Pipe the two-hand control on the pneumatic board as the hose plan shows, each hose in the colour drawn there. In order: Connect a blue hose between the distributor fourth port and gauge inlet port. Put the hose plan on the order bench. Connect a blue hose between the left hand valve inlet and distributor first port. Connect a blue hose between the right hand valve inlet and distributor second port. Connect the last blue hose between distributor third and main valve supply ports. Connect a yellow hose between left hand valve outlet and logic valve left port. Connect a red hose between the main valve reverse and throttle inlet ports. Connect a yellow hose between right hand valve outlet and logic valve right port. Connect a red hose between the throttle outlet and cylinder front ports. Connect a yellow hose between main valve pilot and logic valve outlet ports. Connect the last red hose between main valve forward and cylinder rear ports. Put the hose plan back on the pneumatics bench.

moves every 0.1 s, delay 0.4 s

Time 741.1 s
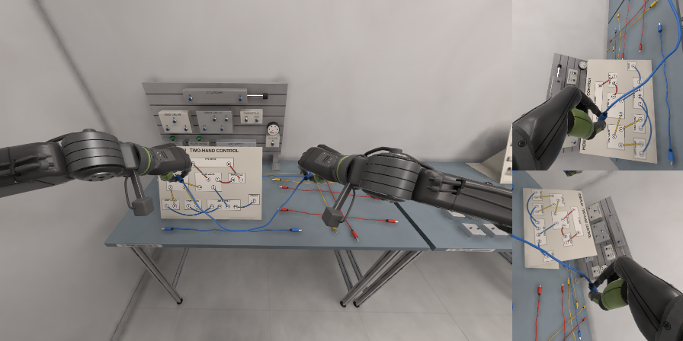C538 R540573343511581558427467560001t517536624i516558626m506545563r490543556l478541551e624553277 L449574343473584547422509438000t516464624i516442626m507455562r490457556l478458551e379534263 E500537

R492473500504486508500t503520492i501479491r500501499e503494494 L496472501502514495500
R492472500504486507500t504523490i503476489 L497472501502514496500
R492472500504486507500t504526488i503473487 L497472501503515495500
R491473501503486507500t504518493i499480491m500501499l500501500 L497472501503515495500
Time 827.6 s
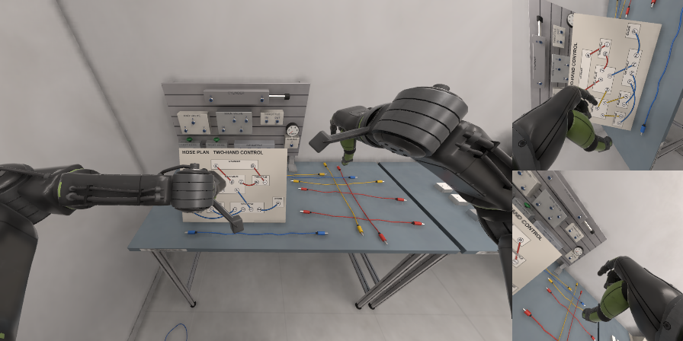C538 R555551343522587544490457590050t515501624i516590625m506544574r490540567l479539560e613557290 L466592337449582524457499410048t515496624i515410625m506457574r490460566l479461560e404550296 E500537

R506543496490504492500t500505492i500496492e497512501 L487519502500490500500t501495493i501504493
R506542496491504492500t500505494i500496495 L487518503500489500500t501496496i501504496
R506542496491505492500t500504497i500495498 L487519502500489500500t501495499i501505499
R506543496490505492500t501505499i501495500 L486520501500490500500t500495499i500505500
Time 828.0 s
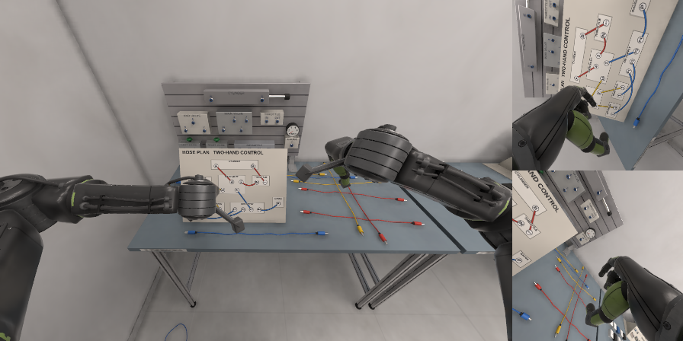C538 R558570341535589530491471595038t516510616i516584617m506543574r490540566l479539559e613561289 L460601337446583515472499404037t515489615i515417615m506457574r490460566l479461560e403555296 E500537

R505542497491504492500t501505499i501495500 L487520502500492500500t500495500i500505500
R504542498492503493500t501505500i501495500 L487521503500495500500i500505500
R503542501495502496500i500495500e496514500 L489522504500497500500i501505500e497507497
R501541505t500502500i500495500 L490523504t501498500i501504500
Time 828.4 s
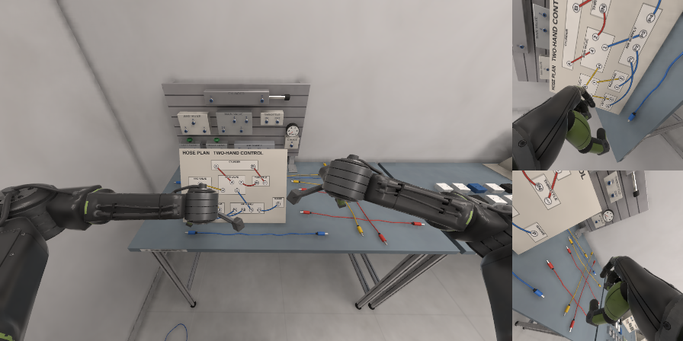C538 R562589339547587515495486599029t516516607i516578607m506543574r490540566l479539559e612567289 L454610338444583506487499401028t516483607i516423607m506457574r490460566l479461560e403561296 E500537

R500541506 L490523506
R500542506t500502500i500498500 L490524506t501497500i500502500
R500539506t500503500i500499500 L491523505t500497500
R500534505t501503500i500499500 L493520504t500501500
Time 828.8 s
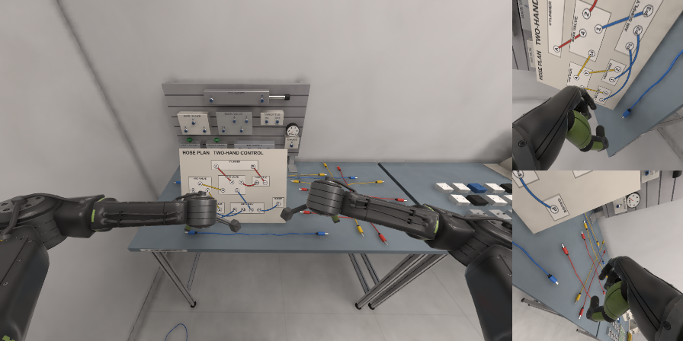C538 R564607338556583501500499600021t517521606i517572607m506543574r490540566l479539559e609574290 L448619339444583500498499400020t516478607i517429608m506457574r490460566l479461560e402565295 E500537

R500525503t500500499i500498500 L495514503t500499499i501503499m500500499r500500499l500500499
R500516502t501502499i501496499m500500498r500500499l500500499 L496509502t500498500i500501500m500500501r499500500
R500507500t500500499i500499500m500501500r500500501l500501500 L498504500t500497499i500502499m500499500r500500499
R500502499t500503500i500497499m500500499r500500499l500500499 Lt500499500i499499500m500500501r500500501
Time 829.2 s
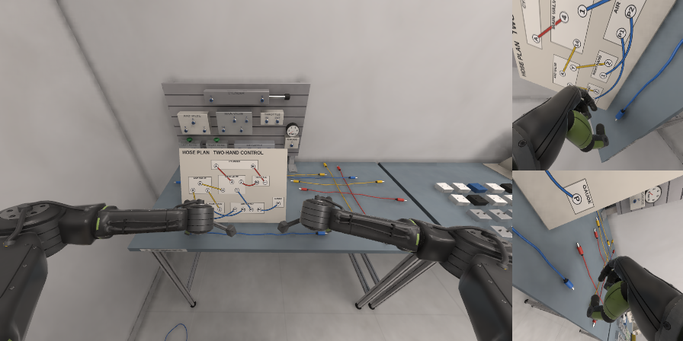C538 R565627342557582500500500600016t517524607i517567608m506543574r490540566l479539559e608581288 L444631342444583500498498400015t517475607i517433608m506457574r490460566l479461560e401569293 E500537

Rt500501501i500502501m500500501r500500501l500500501 L500499499
Li500499501
hold
hold
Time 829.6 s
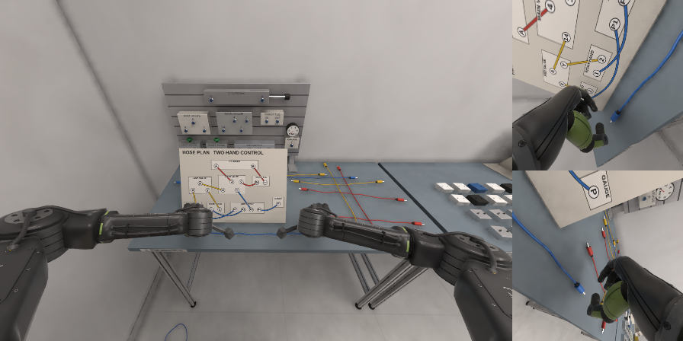C538 R565635343556583500500500600012t517527606i518565607m506543573r490540565l479539559e607585287 L442636344444583500498499400013t517473606i518434607m506457574r490460566l478461559e401571292 E500537

hold
R501498499 L501498499
Re500496503
Le502497502
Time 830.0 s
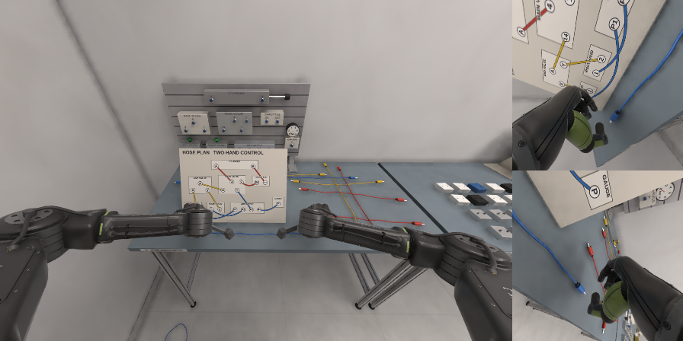C538 R565636343556583500500500600012t517528607i518566608m506543574r490540566l479539560e607585287 L442636344444583500498499400013t517473606i518433608m506457574r490460567l479461559e401571292 E500537

hold
hold
L500500499
hold
hold
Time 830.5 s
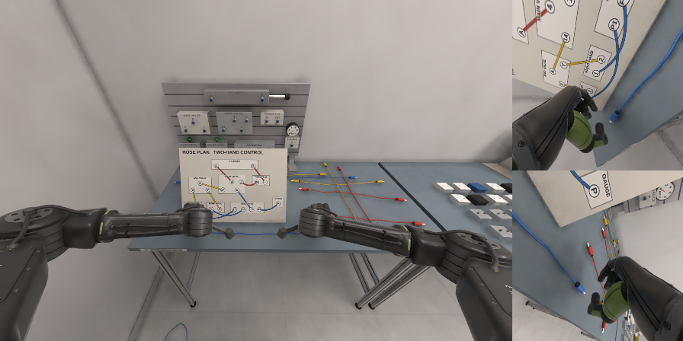C538 R565635343557583500500500600012t517528607i518566608m506543574r490540566l479539560e607583288 L442635344444583500498499400013t517473606i518433608m506457574r490460567l479461559e401571292 E500537

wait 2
R500500499500500499500 L499501499501500502500
R501502499500500497500 L499503500501500503500
R502505499500500496500 L499504500500500504500
R503507499500500495500 L498505499500500505500
R503508499500500494500 L497507499500500505500
R503508499500500494500 L497508499501501506500
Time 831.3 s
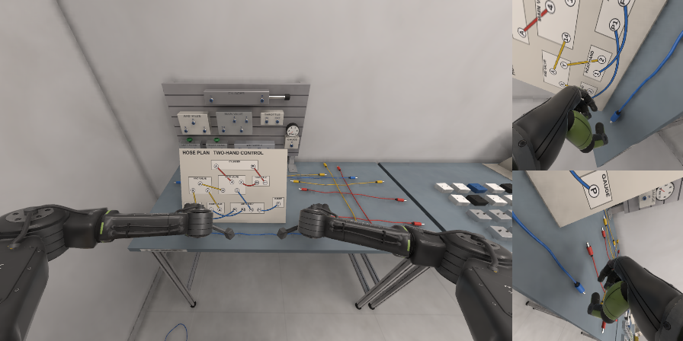C538 R565636343557582500500500600012t517528607i518566608m506543574r490540566l479539560e607584288 L442636344443582500498499400013t517473606i518433608m506457574r490460567l479461559e401571293 E500537

R503508498500500494500 L497508499501501506500
R503508498500500494500 L497508499500500506500
R503509499500500495500 L497507500500500505500
R502509500500500496500 L499508499500500504500
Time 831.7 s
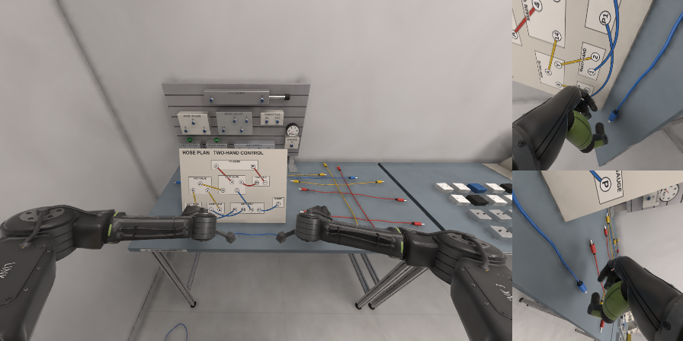C538 R566639343563578500500500600012t517528607i518566608m506543574r490540566l479539560e605585289 L441639344438578500498499400013t517473606i518433608m506457574r490460567l479461559e404573294 E500537

R501508499 L499509499
R500507499 L500508499
R500506499 L500505499
R500504499 L500503499
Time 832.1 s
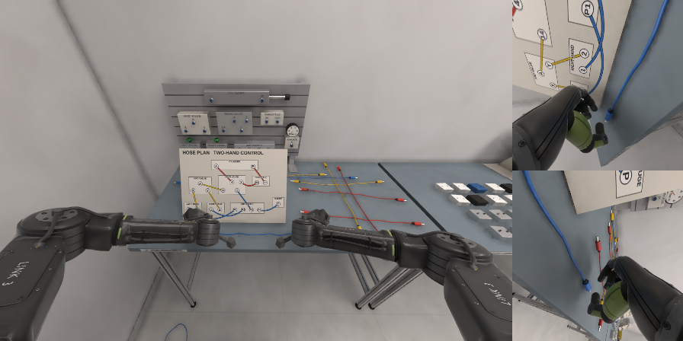C538 R568643343569572500500500600012t517528607i518566608m506543574r490540566l479539560e603587290 L440642344431573501498499400013t517473606i518433608m506457574r490460567l479461559e407575295 E500537

hold
L500500499
hold
hold
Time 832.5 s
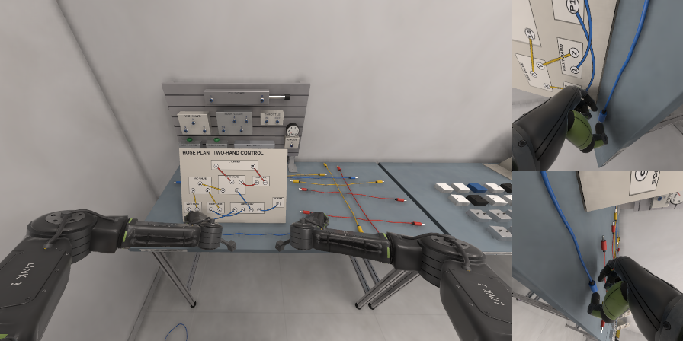C538 R568646343570571500500500600012t517528607i518566608m506543574r490540566l479539560e601589289 L439646344430571501498499400013t517473606i518433608m506457574r490460567l479461559e408577295 E500537

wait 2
L500500499
L500501499
L500502499
L500503499
L500503499
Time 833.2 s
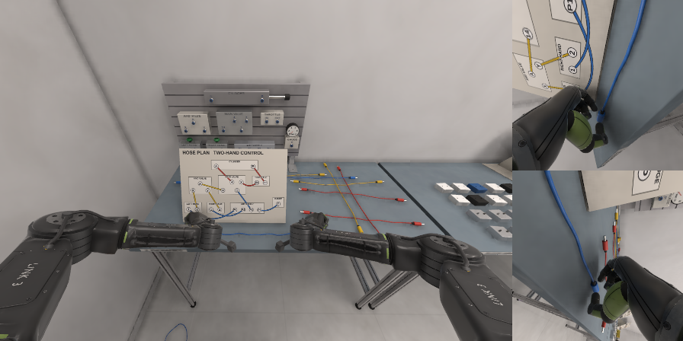C538 R568647343570571500500500600012t517528607i518566608m506543574r490540566l479539560e601589289 L439646344430571501498499400013t517473606i518433608m506457574r490460567l479461559e408577295 E500537

L500502499
L500501499
L500501499
L500499499
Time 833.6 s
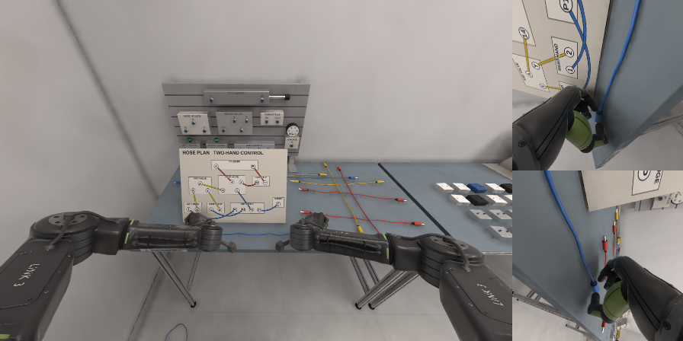C538 R568647343570571500500500600012t517528607i518566608m506543574r490540566l479539560e601589289 L439648344430571501498499400013t517473606i518433608m506457574r490460567l479461559e408578295 E500537

hold
hold
Li500499500
hold
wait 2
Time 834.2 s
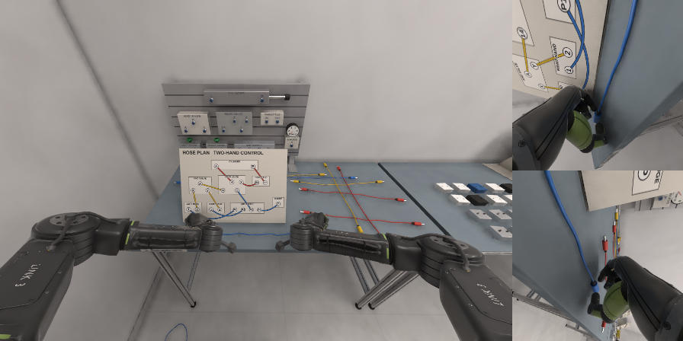C538 R568647343570571500500500600012t517528607i518566608m506543574r490540566l479539560e601589289 L439648344430571501498499400013t517473606i517434608m506457574r490460567l479461559e408579295 E500537

hold
R500500499 Li499500500
R500501499
R500502499
R500503499
R500503499 Li500501500
R500502499
R500501499
R500499499i499500500
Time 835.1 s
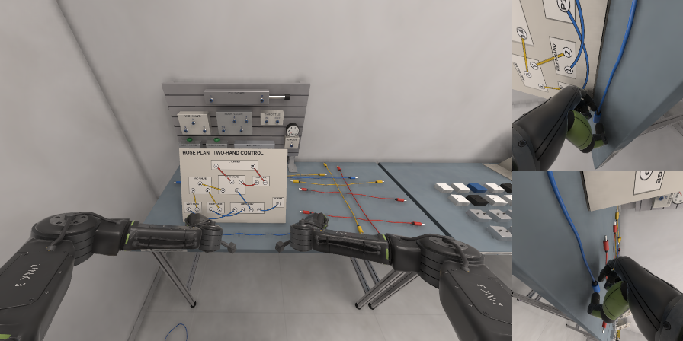C538 R568647343570571500500500600012t517528607i518566608m506543574r490540566l479539560e601590289 L439648344430571501498499400013t517473606i517433608m506457574r490460567l479461559e408579295 E500537

hold
Rt500499500
Li500499500
hold
hold
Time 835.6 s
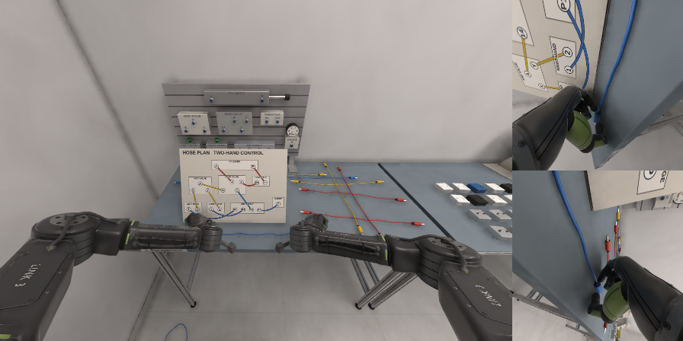C538 R568648343570571500500500600012t517528606i517566608m506543574r490540566l479539560e601590289 L439648344430571501498499400013t517473606i517434608m506457574r490460567l479461559e408579295 E500537

Lt500498500i500502500
Lt500495500i500505500
L500500499
Li501505500
Li501505500
Lt500499500
L500501498t500503500i500505500
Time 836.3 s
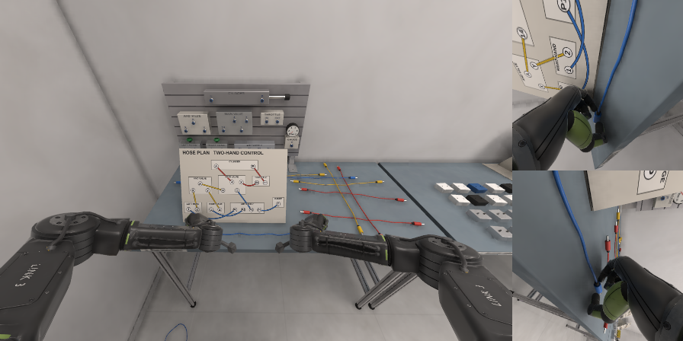C538 R568648343570571500500500600013t517527606i517566608m506543574r490540566l479539560e601590289 L439648344430571501498499400009t517471606i518436608m506457574r490460567l479461559e408579295 E500537

Li500505500
hold
Li500505500
Li500505500
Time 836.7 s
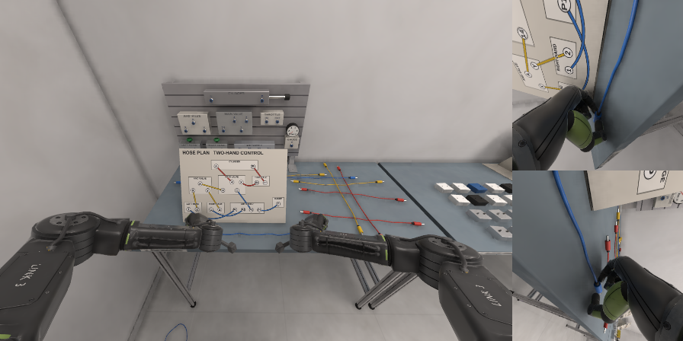C538 R568648343570571500500500600013t517527606i517566608m506543574r490540566l479539560e601590289 L439648344430571501498500400004t517468606i518440608m506457574r490460567l479461559e408579295 E500537

L499501498
Lt500498500i500501500r500500499
Rt500502500i500497500 L499501498t501496499i501502498m500500498r500500497l500500499
Rt501505500i501495500 Lm500500497l501500497
